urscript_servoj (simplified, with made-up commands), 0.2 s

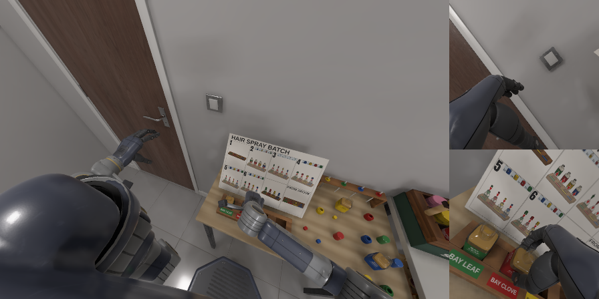R joints 21 29 -95 98 -7 -83 76, 380 42 66, 1 4 -100, 100 4 1, 37, tips 15 21 124, 24 73 125, 6 72 125, -10 43 56, -22 42 51. L joints 92 6 -15 114 77 -81 -58, 365 453 292, 71 1 -71, -71 -1 -71, 96, tips 15 12 123, 21 -106 124, 4 -106 125, -13 -107 122, -28 -104 102. Torso joints 731. Base. Camera 105 32 731, 62 26 -74, 39 -92 0
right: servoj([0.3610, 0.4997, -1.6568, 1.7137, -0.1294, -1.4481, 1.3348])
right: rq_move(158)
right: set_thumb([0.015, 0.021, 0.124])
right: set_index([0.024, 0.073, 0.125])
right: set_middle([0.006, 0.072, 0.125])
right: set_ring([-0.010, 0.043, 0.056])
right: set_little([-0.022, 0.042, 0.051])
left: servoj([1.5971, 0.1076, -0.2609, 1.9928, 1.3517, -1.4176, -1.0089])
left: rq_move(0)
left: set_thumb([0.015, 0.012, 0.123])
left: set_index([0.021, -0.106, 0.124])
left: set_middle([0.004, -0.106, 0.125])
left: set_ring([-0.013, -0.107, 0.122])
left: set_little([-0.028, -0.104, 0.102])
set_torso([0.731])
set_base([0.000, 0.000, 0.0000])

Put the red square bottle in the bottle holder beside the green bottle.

right: servoj([0.3454, 0.4948, -1.6636, 1.6983, -0.1591, -1.4487, 1.3498])
right: rq_move(197)
right: set_thumb([0.017, 0.042, 0.119])
right: set_index([0.022, 0.062, 0.123])
right: set_middle([0.006, 0.063, 0.123])
right: set_little([-0.021, 0.041, 0.051])
